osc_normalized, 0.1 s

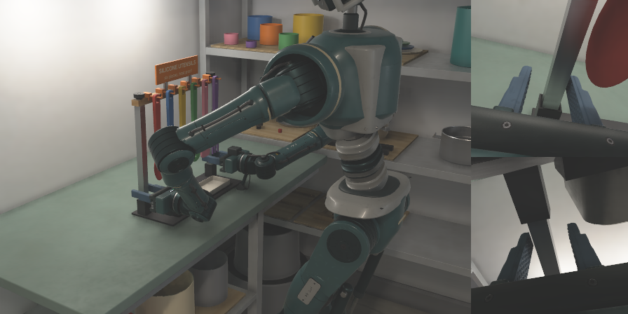R 525 -107 82, 100 1 0, -1 100 -1, 45. L 518 238 82, 100 0 1, 0 -100 1, 45. Base. Camera -474 1318 694, 50 -80 -33, -84 -53 0

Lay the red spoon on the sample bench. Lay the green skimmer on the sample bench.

[-0.058, -0.002, 0.000, 0.000, 0.000, 0.000, 0.19, -0.056, 0.000, 0.000, 0.000, 0.000, 0.000, 0.19, 0.000, 0.000, 0.000]
